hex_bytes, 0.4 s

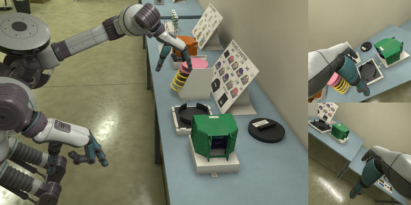R -207 581 568, 2 100 -1, 99 -2 16, 85, tips 21 -14 152, 22 129 153, 8 54 93. L 89 587 1164, 0 100 0, -100 0 -8, 85, tips 22 14 152, 22 -129 153, 8 -54 93. Base. Camera 933, 0 55 83, 100 0 0

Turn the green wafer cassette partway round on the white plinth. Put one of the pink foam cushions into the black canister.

83E8397D97DD7E878747180080080080080080080080080080080080080080080048F800800800800800800800800800800800800
